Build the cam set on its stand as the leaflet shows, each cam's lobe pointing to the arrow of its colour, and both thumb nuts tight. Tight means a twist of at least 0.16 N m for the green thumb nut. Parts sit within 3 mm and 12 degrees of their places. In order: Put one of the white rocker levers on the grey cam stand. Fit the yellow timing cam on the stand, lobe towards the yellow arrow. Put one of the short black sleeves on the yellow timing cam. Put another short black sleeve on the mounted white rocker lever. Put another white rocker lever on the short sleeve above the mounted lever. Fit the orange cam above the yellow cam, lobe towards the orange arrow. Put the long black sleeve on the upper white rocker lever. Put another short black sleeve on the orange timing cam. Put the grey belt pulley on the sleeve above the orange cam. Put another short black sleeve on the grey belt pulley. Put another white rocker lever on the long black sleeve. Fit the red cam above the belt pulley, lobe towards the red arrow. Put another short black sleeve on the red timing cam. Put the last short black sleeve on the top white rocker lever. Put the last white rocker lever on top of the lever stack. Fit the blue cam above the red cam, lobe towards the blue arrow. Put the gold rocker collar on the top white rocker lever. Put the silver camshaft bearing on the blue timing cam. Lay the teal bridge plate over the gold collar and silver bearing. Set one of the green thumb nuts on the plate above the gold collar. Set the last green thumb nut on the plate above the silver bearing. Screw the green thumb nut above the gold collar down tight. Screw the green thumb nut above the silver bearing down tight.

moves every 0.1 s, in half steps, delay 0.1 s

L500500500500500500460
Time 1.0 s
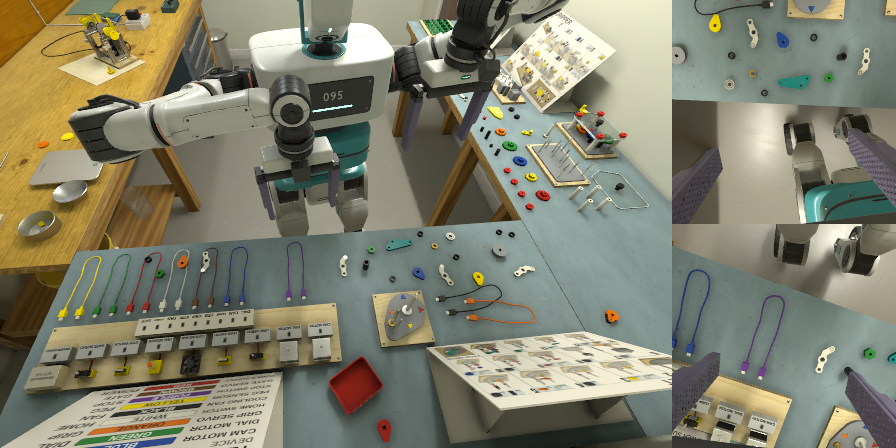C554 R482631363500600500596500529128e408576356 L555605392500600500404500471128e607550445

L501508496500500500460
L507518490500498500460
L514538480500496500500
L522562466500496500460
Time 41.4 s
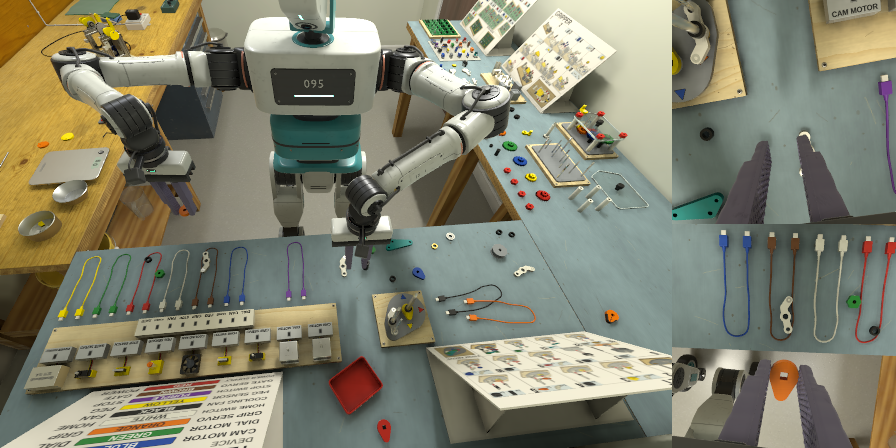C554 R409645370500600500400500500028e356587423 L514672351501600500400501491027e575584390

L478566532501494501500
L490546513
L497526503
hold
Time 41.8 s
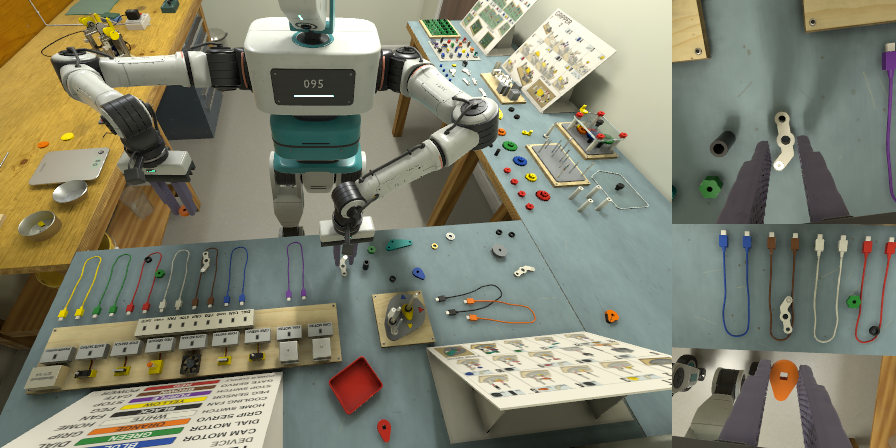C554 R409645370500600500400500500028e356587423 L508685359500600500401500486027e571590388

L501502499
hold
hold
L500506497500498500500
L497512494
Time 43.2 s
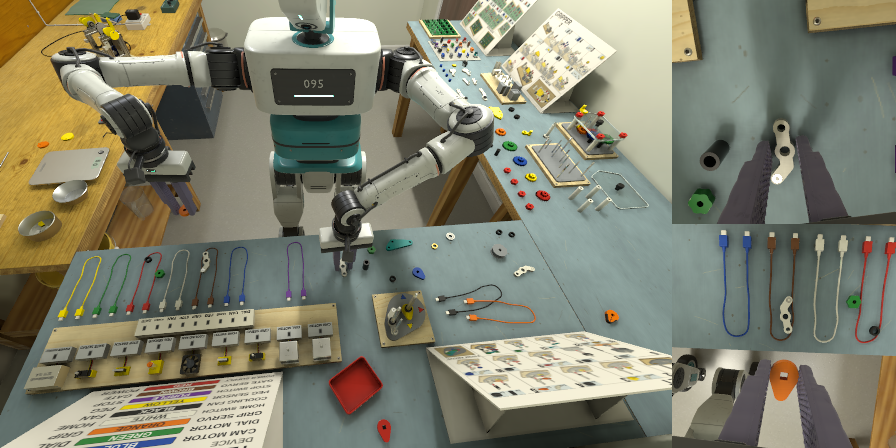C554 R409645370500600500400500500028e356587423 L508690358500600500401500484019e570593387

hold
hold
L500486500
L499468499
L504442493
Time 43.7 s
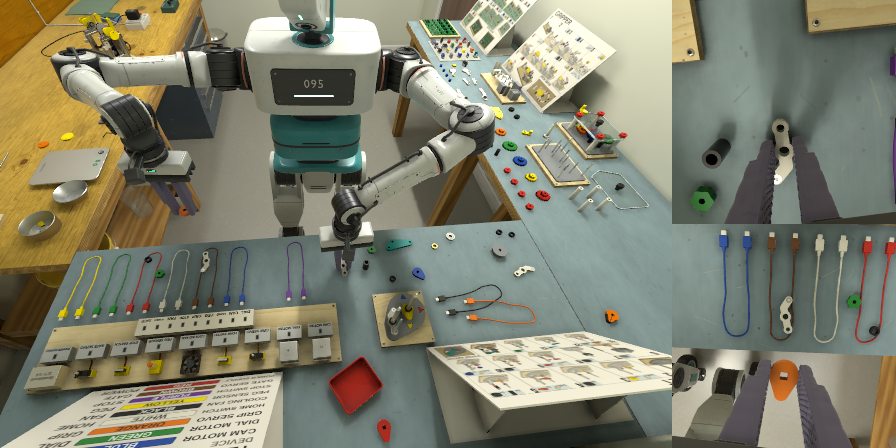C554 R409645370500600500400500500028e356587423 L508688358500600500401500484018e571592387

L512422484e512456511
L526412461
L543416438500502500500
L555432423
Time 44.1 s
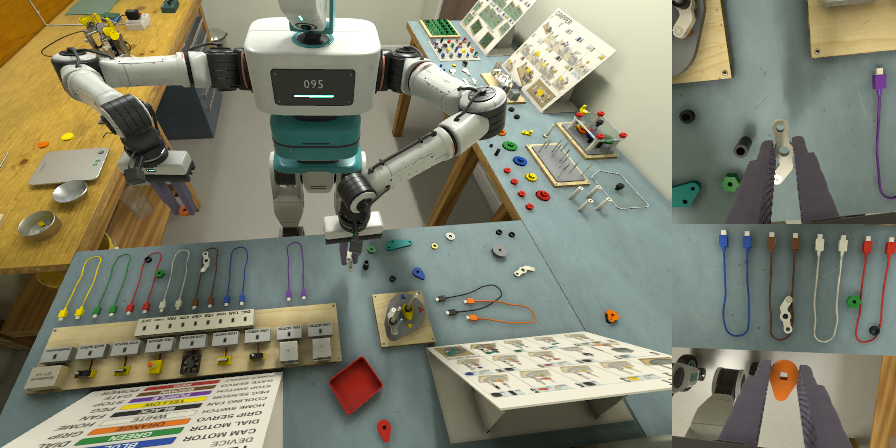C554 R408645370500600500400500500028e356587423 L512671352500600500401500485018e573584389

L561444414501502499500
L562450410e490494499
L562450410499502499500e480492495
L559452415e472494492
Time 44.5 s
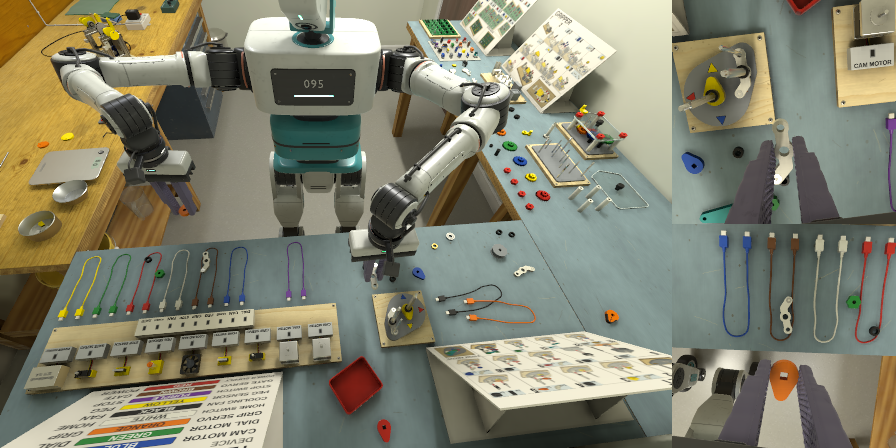C554 R409645370500600500400500500028e356587423 L526658333500600501401500486018e574582390

L554462424499502499500
L541488440
L528514460497502497500
L515528479
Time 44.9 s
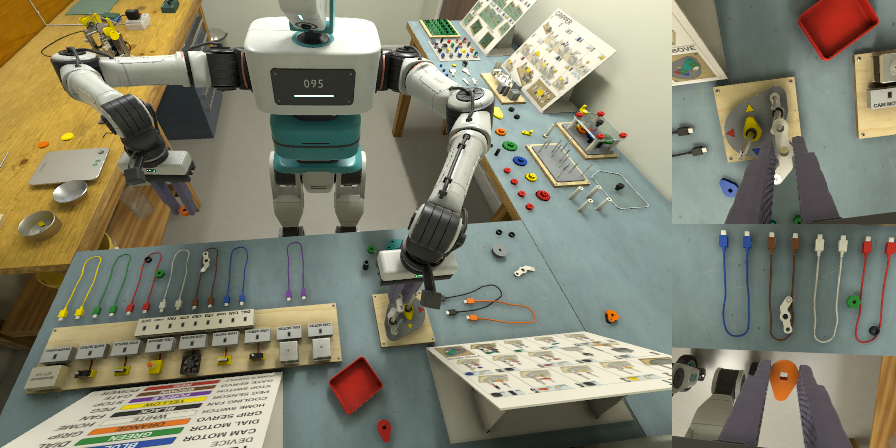C554 R409645370500600500400500500028e356587423 L537652318499600501401500487018e566583387

L506528491
L500518497
hold
hold
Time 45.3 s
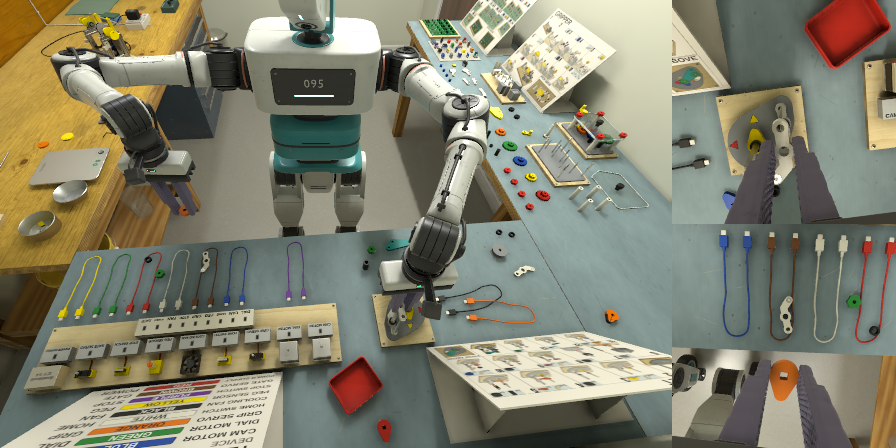C554 R409645370500600500400500500028e356587423 L538657316500600500401500488018e565587386

hold
L501508499
L503518500
L501526499
L500530500
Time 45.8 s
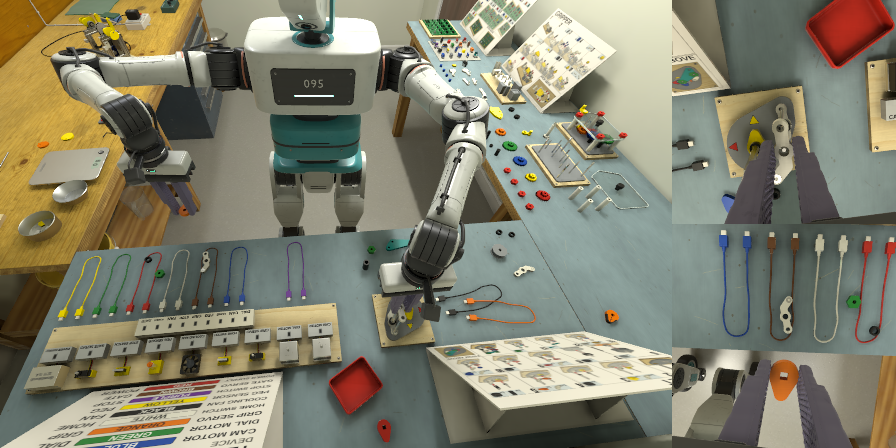C554 R409645370500600500400500500028e356587423 L538659316500600500401500488018e565588386

L499544501
L500556500
L500564500e496524496
L500562500e494526494
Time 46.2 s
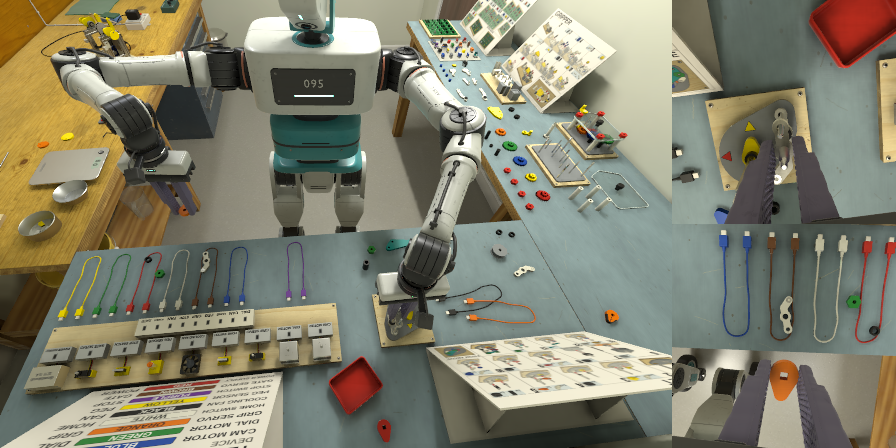C554 R409645370500600500400500500028e356587423 L538670316500600500401500488018e565593385

L500548500
L501530499
L501514499
hold
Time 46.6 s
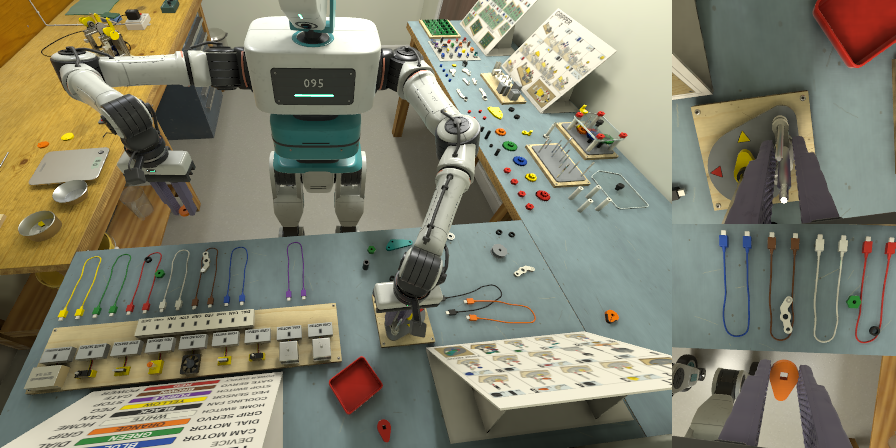C554 R409645370500600500400500500028e356587423 L538679316500600500401500488018e565598385

hold
L500500500500500500510
L500500500500500500508
hold
hold
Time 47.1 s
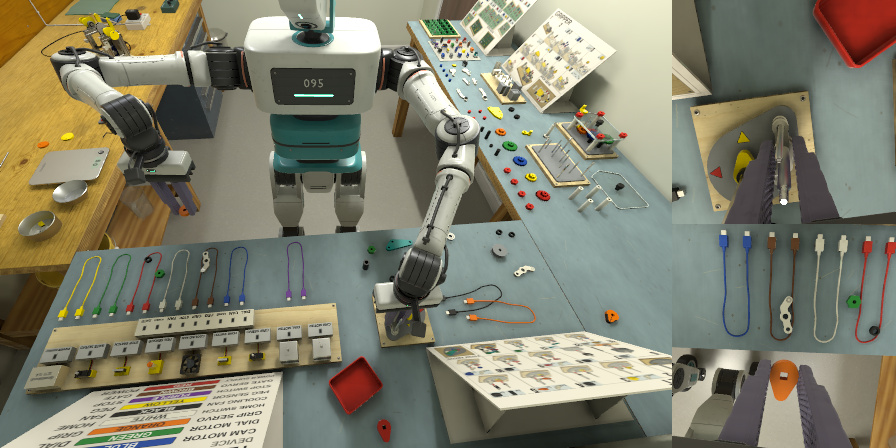C554 R409645370500600500400500500028e356587423 L538679316500600500401500488020e565598385

hold
hold
L500494500
L500480500
L500456500
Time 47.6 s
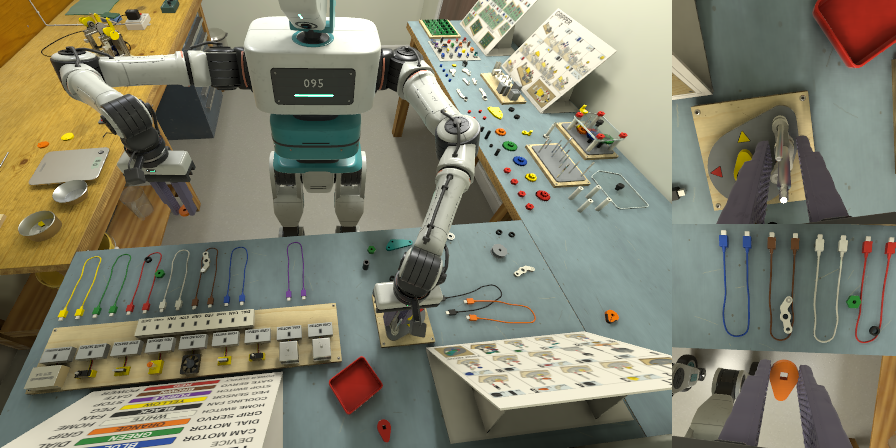C554 R409645370500600500400500500028e356587423 L538678316500600500401500488026e565598385

L500428500
L500410500
L500404500e494448506
L500420500
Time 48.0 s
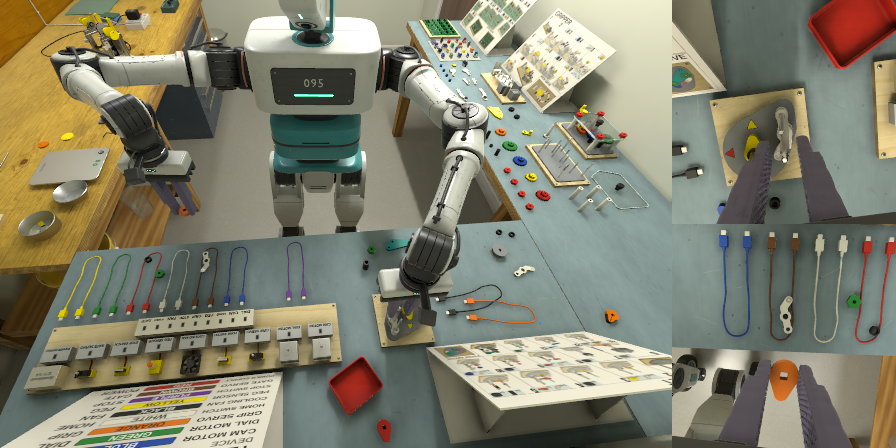C554 R409645370500600500400500500028e356587423 L538662316500600500401500488026e566591386

L499446501
L499474501
L500490500
hold
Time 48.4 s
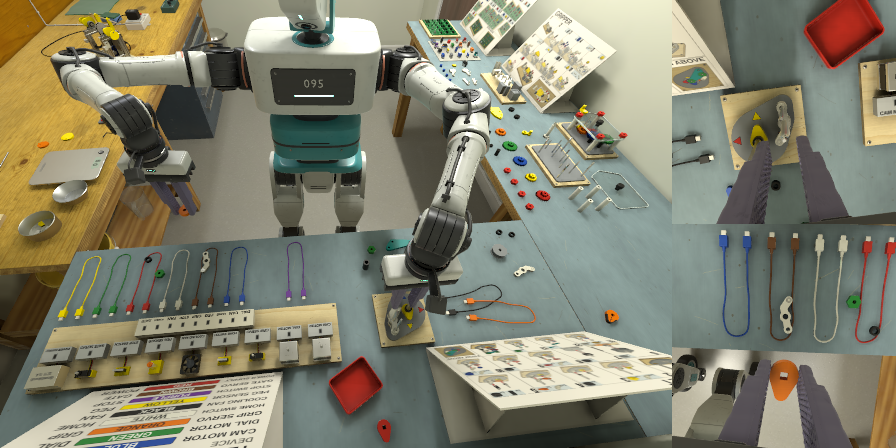C554 R409645370500600500400500500028e356587423 L538652316500600500401500488026e565584386

hold
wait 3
L501502501
hold
hold
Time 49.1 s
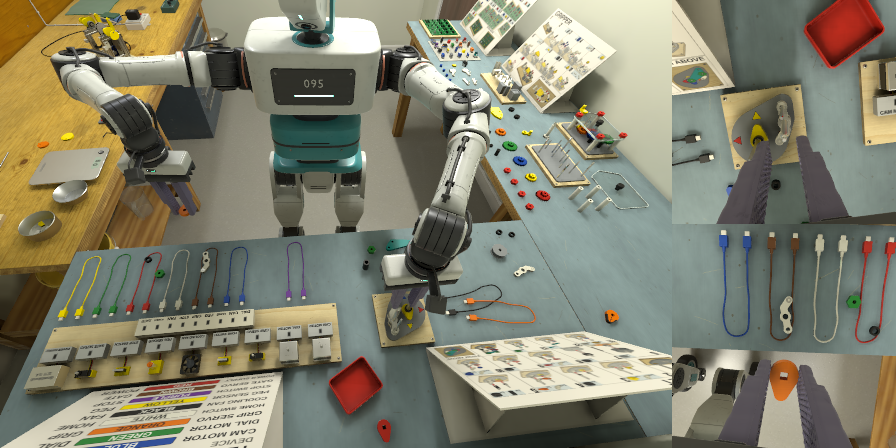C554 R409645370500600500400500500028e356587423 L538652316500600500401500488026e565584386

hold
B500500501
B500500511
B500500528
L504500499 B499500544
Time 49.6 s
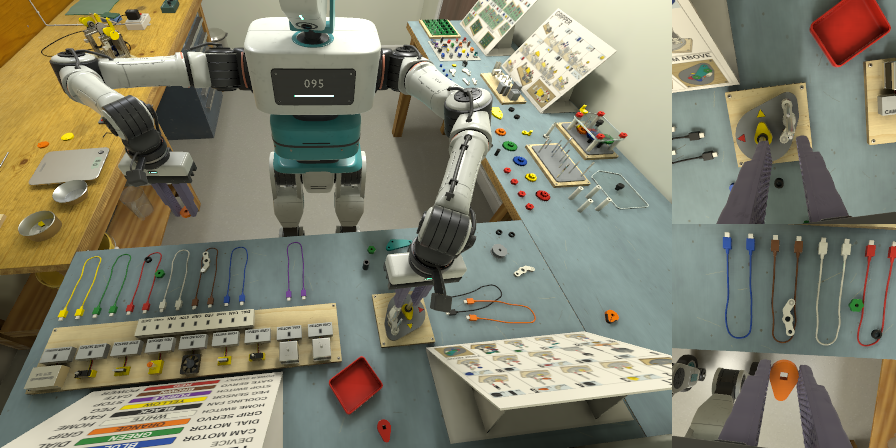C554 R411645369501600500400501497028e356587421 L542652318501600500401501486026e566584388

R504500499 L506502500 B499500551
R503500500499500501500 B499500547
R500500500 B500500534
L496498499 B501500516
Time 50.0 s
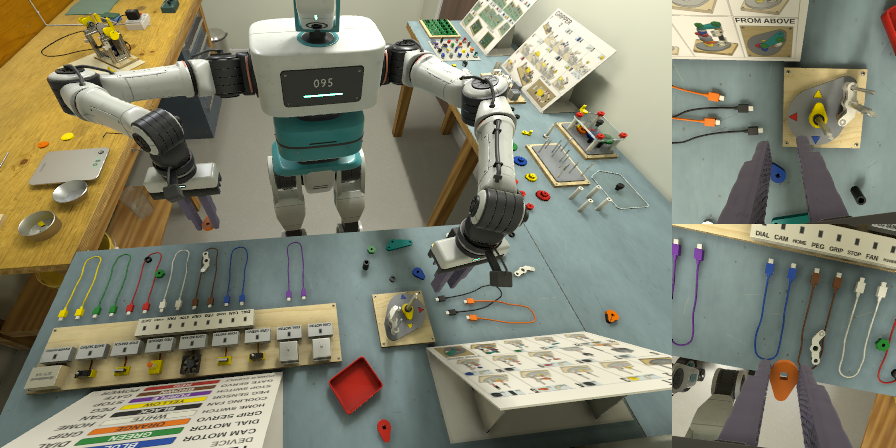C554 R427645359500600500401500483028e365587404 L564652328500600500404500471026e577584400

R497500500 B507500508
L496500499 B521500514
B536501526
L506508494 B548502536
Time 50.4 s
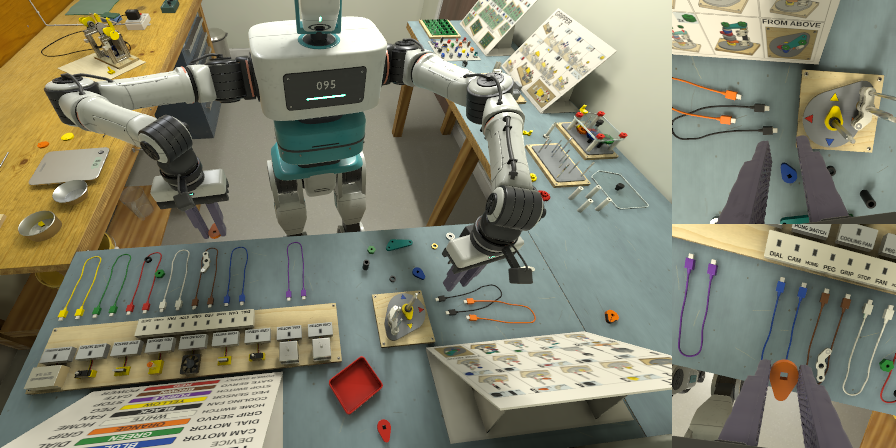C554 R433645352500600499402500479028e369587394 L571651326501600500406500467026e581584401

B554502541
R501500499 L501500501 B554502541
B548501537
B538501529
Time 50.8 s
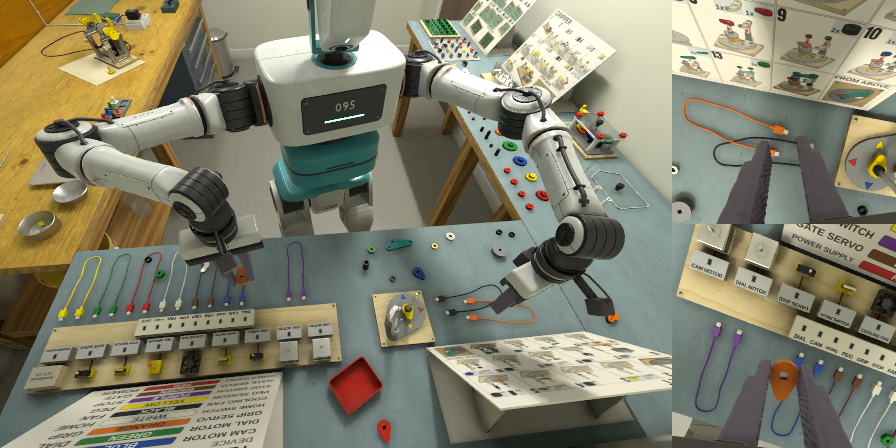C554 R455645323500600500406500467028e385587359 L595652315500600500410500456026e595584391

B524501519
R496498504 L496496501
hold
L497496503
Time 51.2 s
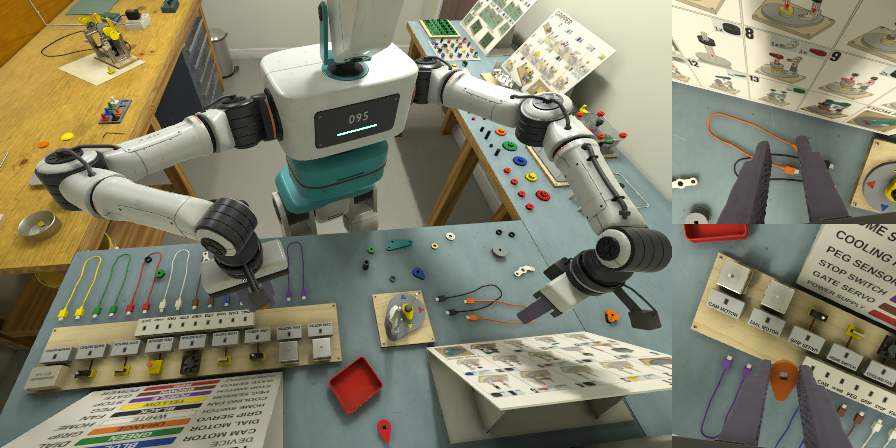C554 R464645313499600500407500462028e395587342 L605652311500600500413500452026e603584387

hold
hold
hold
hold
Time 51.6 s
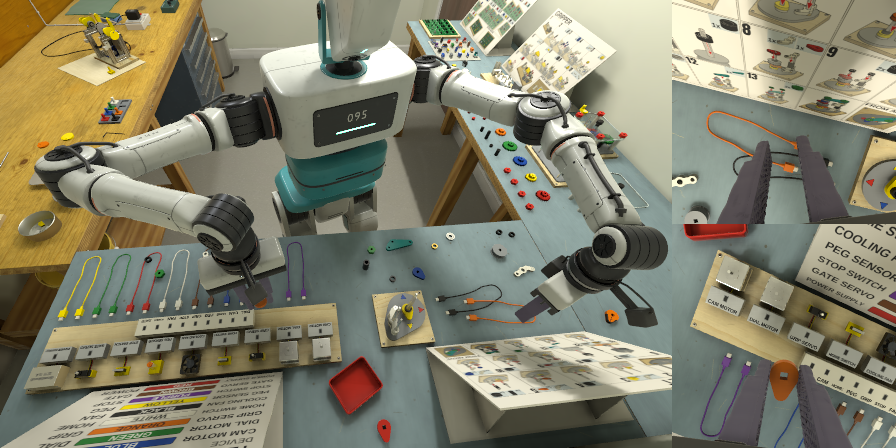C554 R463645314500600500407500462028e395587343 L604652312500600500412500452026e602584387

R513502501500494500500
R528502502500488500500
R552504506500478500500
R577506510500468500500
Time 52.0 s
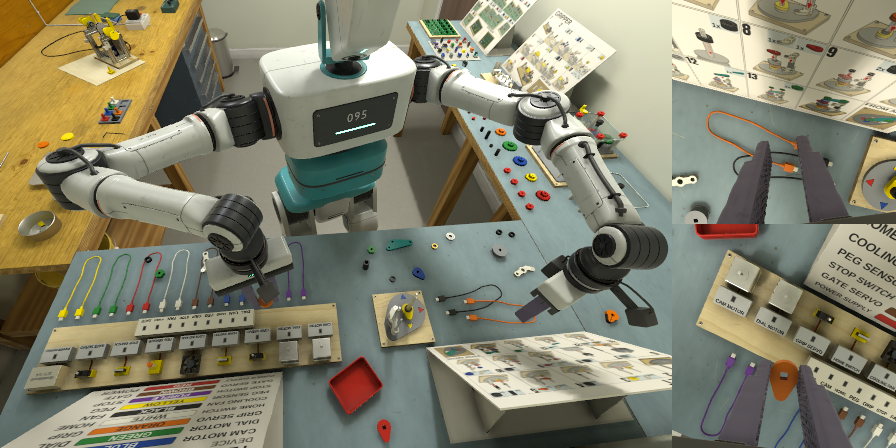C554 R468645314500600500410500456028e397587341 L604652312500600500412500452026e602584387

R598510511500458500500
R613512512499450499500
R622512515500446497500e602482454
R622510515500448497500
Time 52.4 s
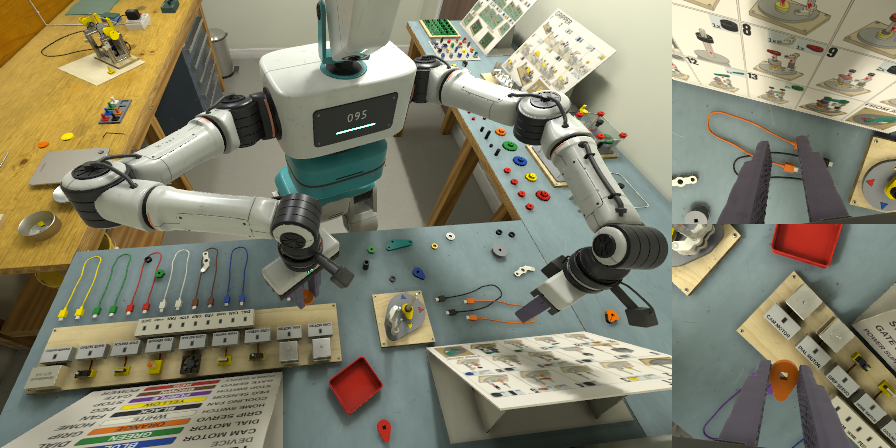C554 R490648317499600499430499428028e414584330 L604652312500600500412501452026e602584387

R620510513499448499500
R620512513499446499500
R622512515500446500500
R622510512500448497500
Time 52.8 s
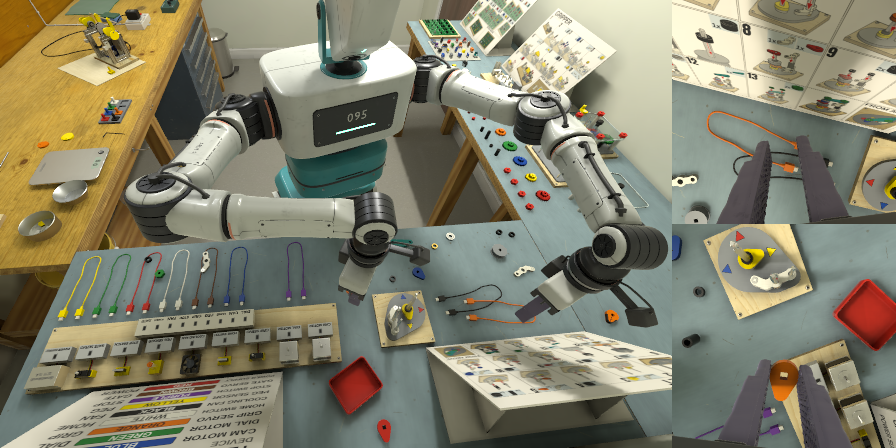C554 R517650321499600500465499406028e439582324 L604652312500600500412501452026e602584387

R619510512500450497500
R609510511499452499500
R589514508499460499500
R565518504499472499500
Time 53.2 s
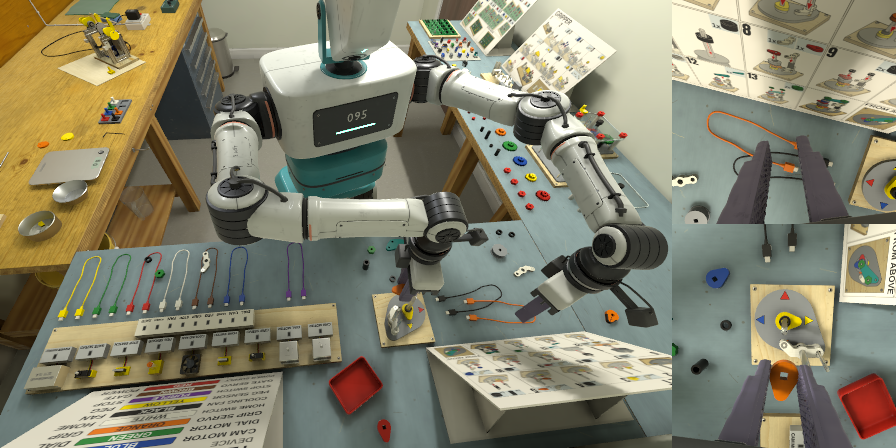C554 R542653324499600500502500400028e465585325 L604652312500600500412500452026e602584387

R535524501497484497500
R513526498
R501516499
hold
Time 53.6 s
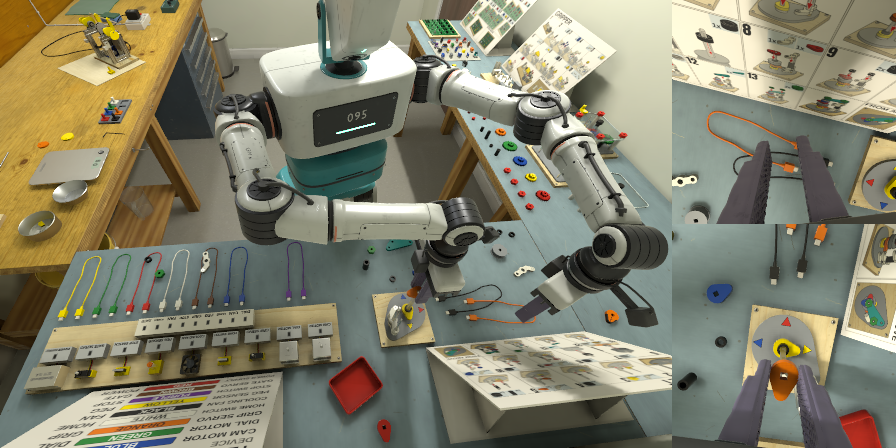C554 R549658325500600499512499401028e474588327 L604652312500600500412500452026e602584387

hold
R500500500501500501500
hold
hold
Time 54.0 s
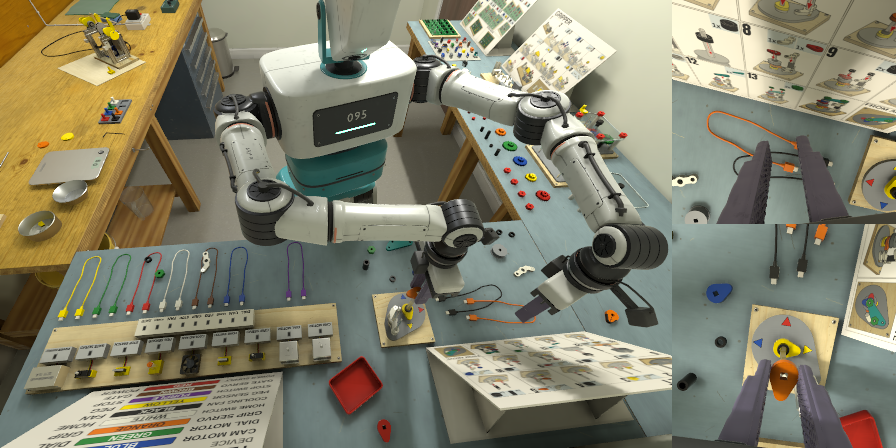C554 R549658324500600500512500401028e474588327 L604652312500600500412500452026e602584387

hold
R497502500
R496504501
R497508503
R499508501
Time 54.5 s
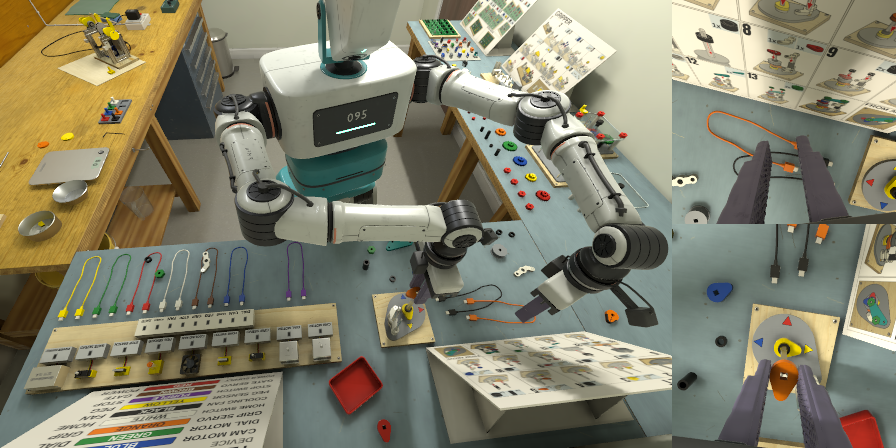C554 R549658325500600500512500401028e474588327 L604652312500600500412500452026e602584387

R500508500
R500506500
hold
hold
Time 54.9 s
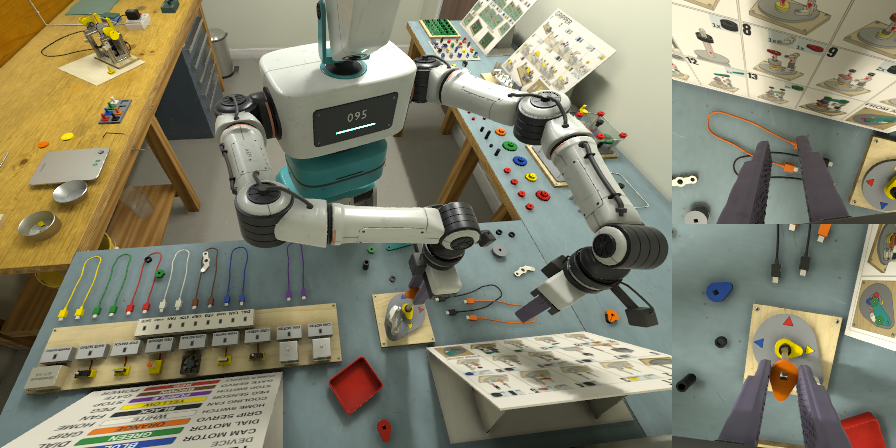C554 R548660325500600500512500401028e474589327 L604652312500600500412500452026e602584387

R500510500
R500524500
R500544500
R500560500
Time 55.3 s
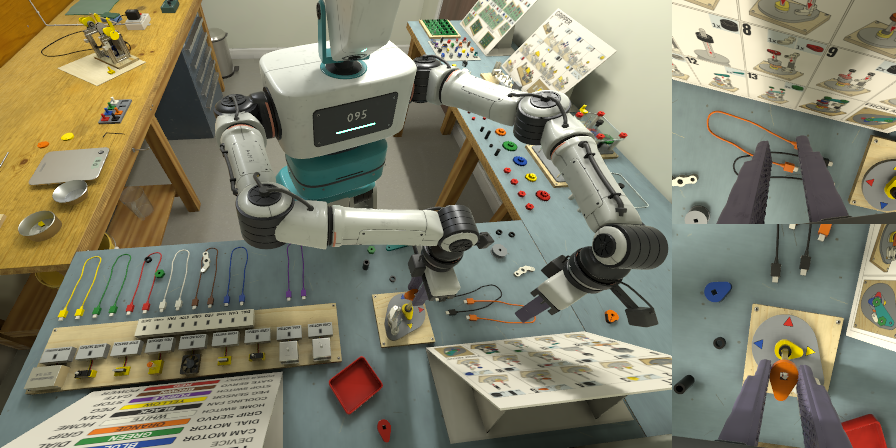C554 R549662325500600500512500401028e474590327 L604652312500600500412500452026e602584387

R500570500e503526500
R500566500e500526500
R499548501
R499530499
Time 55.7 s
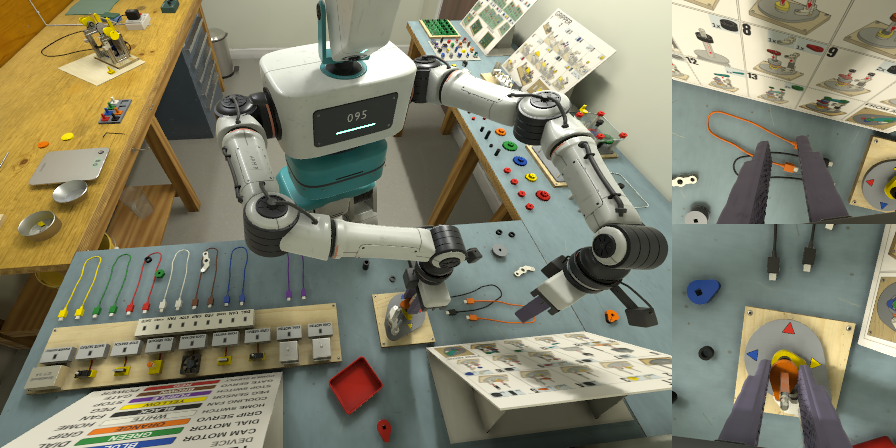C554 R549676325500600500512500401028e475597327 L604652312500600500412500452026e602584387

R500516500
hold
hold
R497502500500500500510
R497502500500500500507
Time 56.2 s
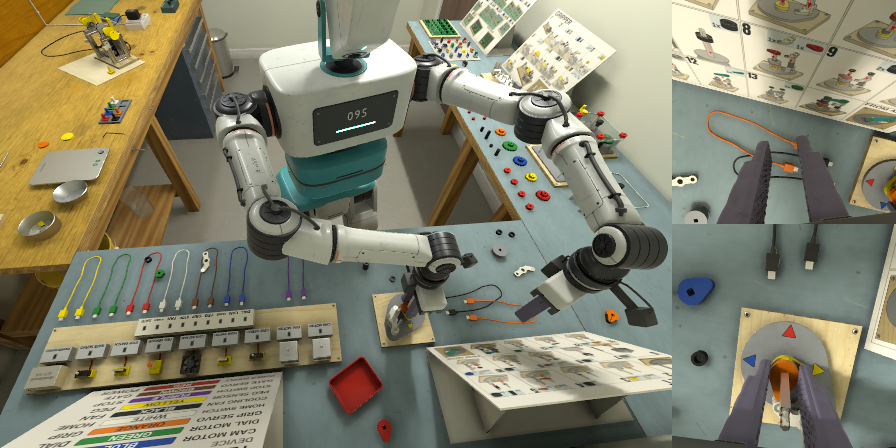C554 R549680325500600500512500401028e475599327 L604652312500600500412500452026e602584387

hold
hold
R500500500
hold
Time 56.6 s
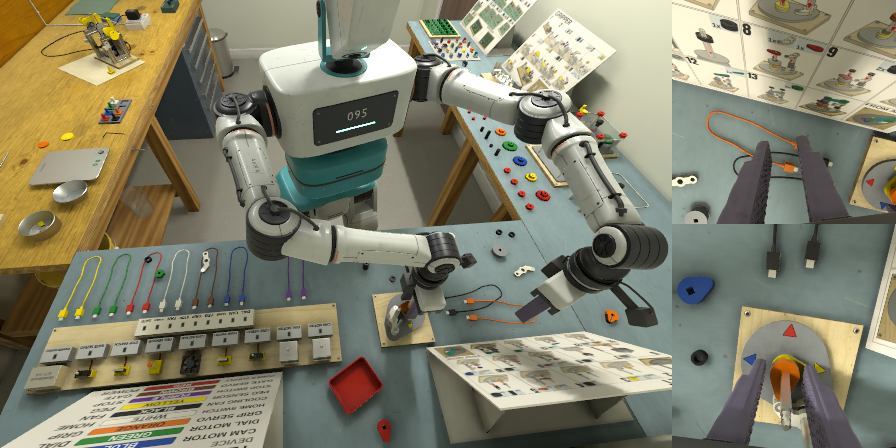C554 R548681325500600500512500401035e475599327 L604652312500600500412500452026e602584387

R501492499
R501478499
R500454500
R500426500
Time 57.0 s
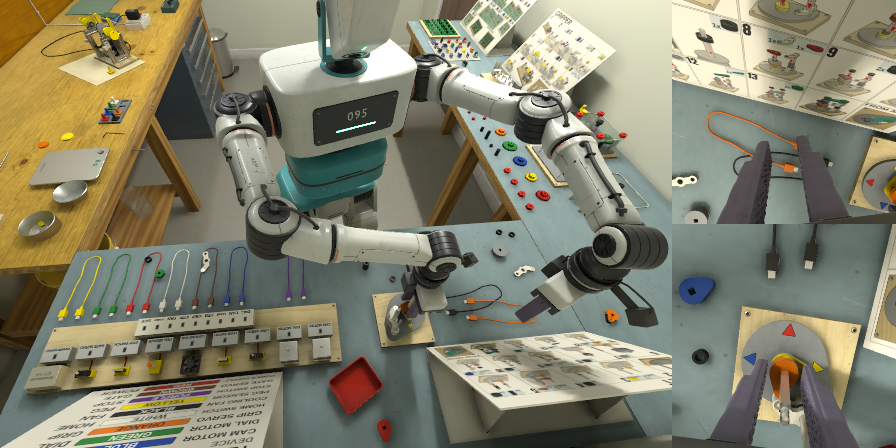C554 R549679325500600500512500401035e475598327 L604652312500600500412500452026e602584387

R501408501
R500406503
R493428510500500500495
R482460524
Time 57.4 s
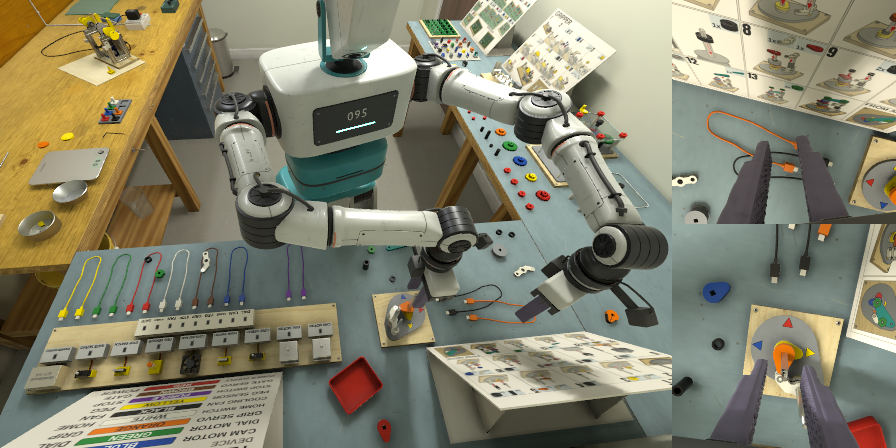C554 R549660325500600499512499401035e474589327 L604652312500600500412500452026e602584387

R467490546
R452512567
R442526583
R435530593
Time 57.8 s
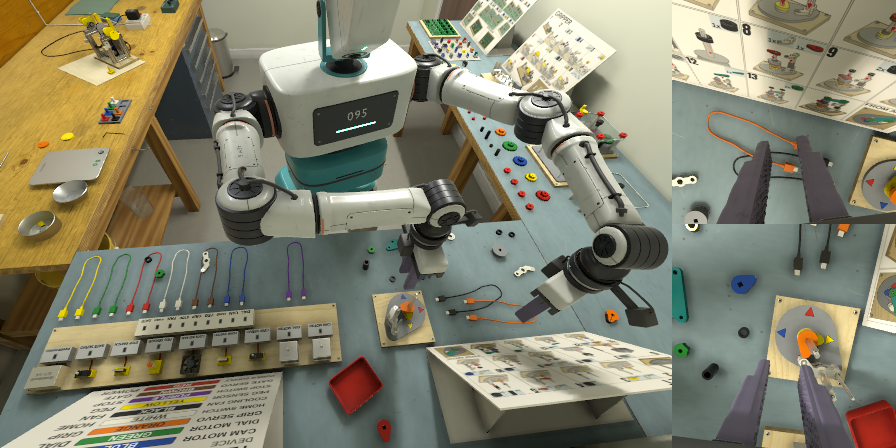C554 R541656335500600499512499401030e467585325 L604652312500600500412500452026e602584387

R438540590
R445556580
R459570560e491526494
R475576537e503530497
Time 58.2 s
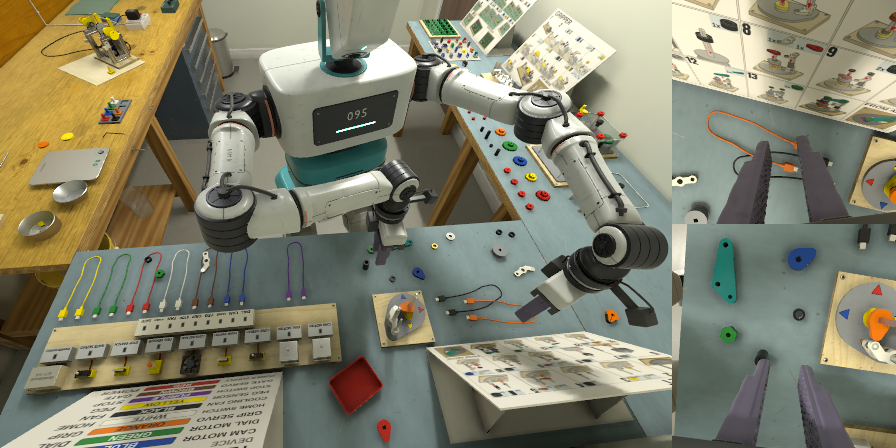C554 R528665354500600499512499401030e460588323 L604652312500600500412500452026e602584387

R486568520
R496550507
R499528501
R500510500
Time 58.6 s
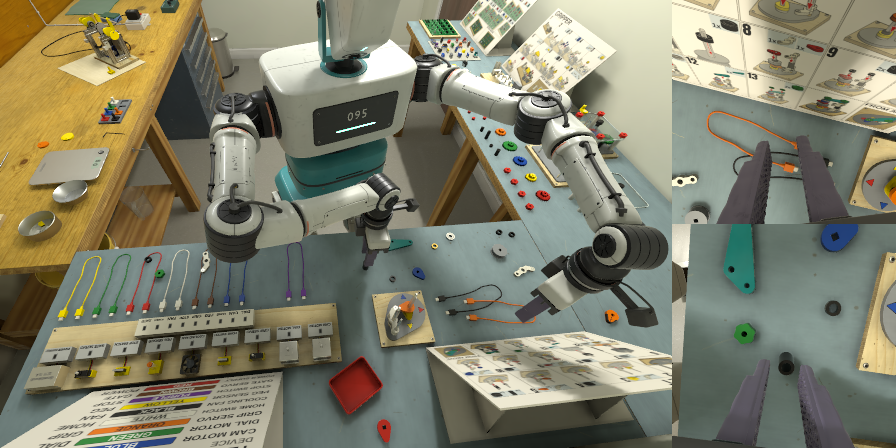C554 R524680359500600499512499401030e461595323 L604652312500600500412500452026e602584387

R500502500
hold
hold
R499514496
R497528494
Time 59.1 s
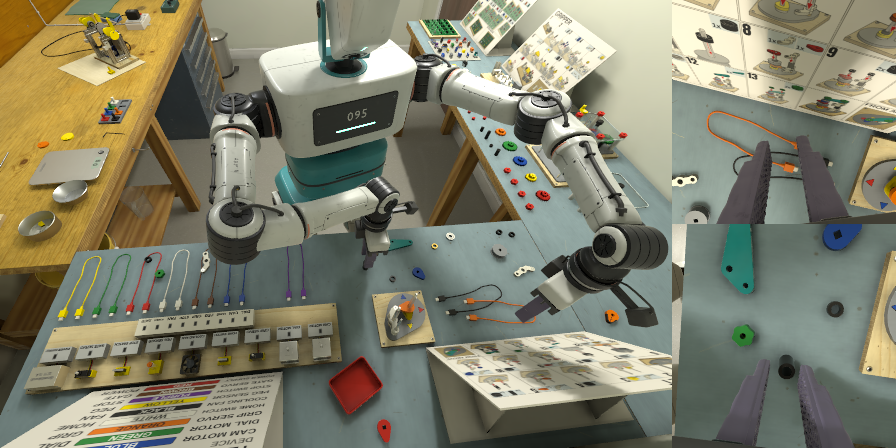C554 R524681359500600499512499401030e461596323 L604652312500600500412500452026e602584387

R499534496
R501530499
R500518500
hold
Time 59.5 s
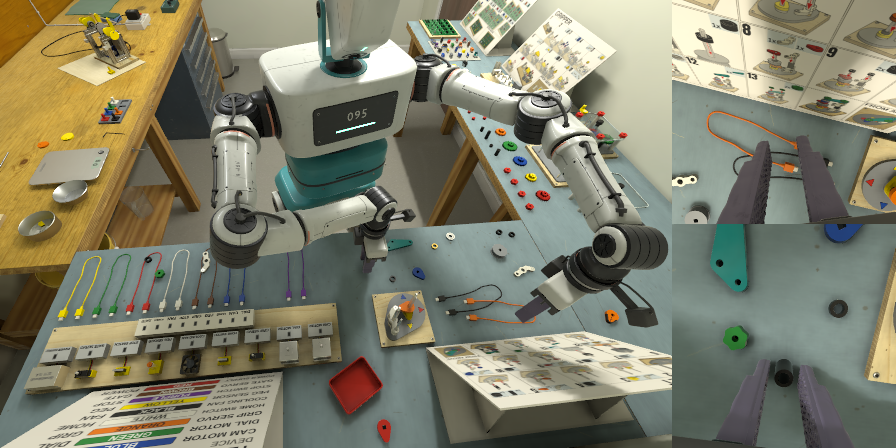C554 R524688358500600499512500401030e461599323 L604652312500600500412500452026e602584387

hold
R500500500500502500470
hold
hold
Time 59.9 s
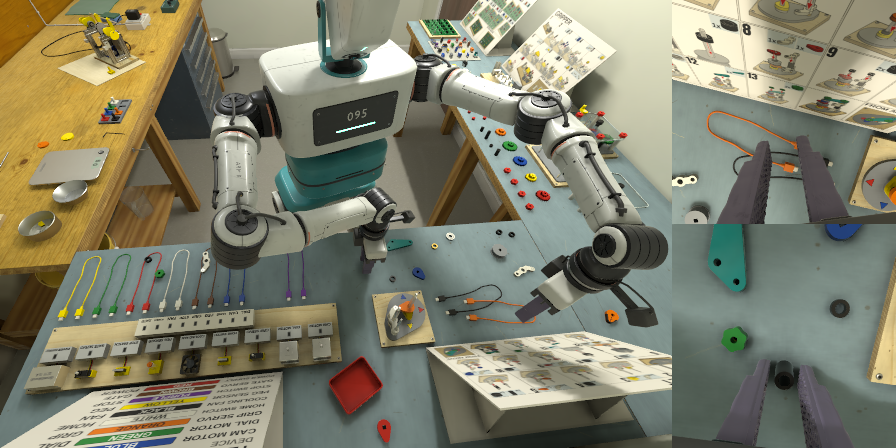C554 R524688358500600499511499401030e461600323 L604652312500600500412500452026e602584387

hold
hold
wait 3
R503488500 L504504510500498500503
R501472499 L512508522500496500500
